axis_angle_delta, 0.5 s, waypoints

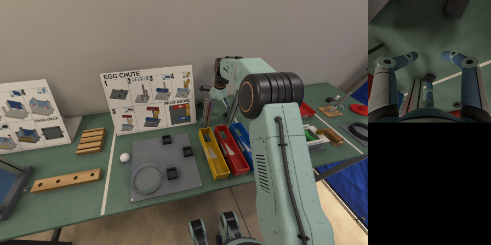R 604 -101 35, 0 0 -100, 47 -88 0, 82, tips 0 -36 146, 31 18 147, -66 38 147. Base. Head -12 48. Camera 61 194 574, 65 -14 -74, -21 -98 0

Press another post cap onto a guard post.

position: -0.2 -0.4 -1.0; rotation: 0.01 0.16 -0.99 0.4; gripper: 8.3; thumb: 0.0 -0.1 0.0; index: 0.0 -0.1 0.0; middle: 0.0 0.0 0.0
base: 0.1 0.1 0.0
head: 0.2 0.0
